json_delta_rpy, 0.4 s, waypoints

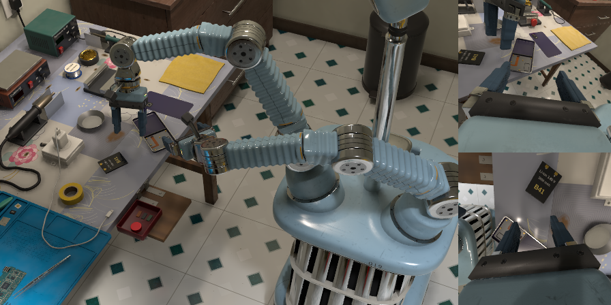R 249 -632 754, 32 9 -94, 25 -97 -1, 62. L 227 -471 776, -52 -74 -42, -82 57 0, 94. Camera 1292 253 1998, -61 -34 -71, -45 89 -4

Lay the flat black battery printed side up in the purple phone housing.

{"right": {"position": {"x": 55.6, "y": -0.7, "z": 5.8}, "rotation": {"roll": 0.0, "pitch": -2.3, "yaw": -31.7}, "grip": 0.77}}
